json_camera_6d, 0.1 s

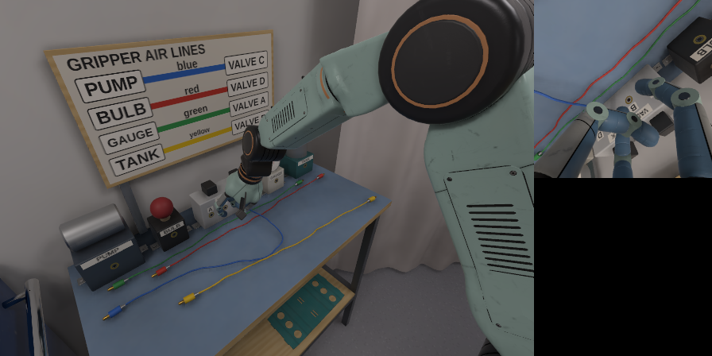R -93 90 697, -35 64 69, -79 -60 16, 36, tips 0 28 102, 21 12 147, -22 12 146. Base. Camera 564, -3 -83 -55
{"arm": {"position": [-0.093, 0.090, 0.697], "rotation": [-0.509, 0.486, -0.710, -0.788, -0.596, 0.157], "gripper": 0.036, "thumb": [0.000, 0.028, 0.102], "index": [0.021, 0.012, 0.147], "middle": [-0.022, 0.012, 0.146]}, "base": [0.000, 0.000, 0.000]}

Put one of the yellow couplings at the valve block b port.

{"arm": {"position": [-0.101, 0.100, 0.678], "rotation": [-0.370, 0.517, -0.772, -0.852, -0.521, 0.059], "gripper": 0.036, "thumb": [0.000, 0.028, 0.102], "index": [0.021, 0.012, 0.147], "middle": [-0.022, 0.012, 0.147]}, "base": [0.000, 0.000, 0.000]}
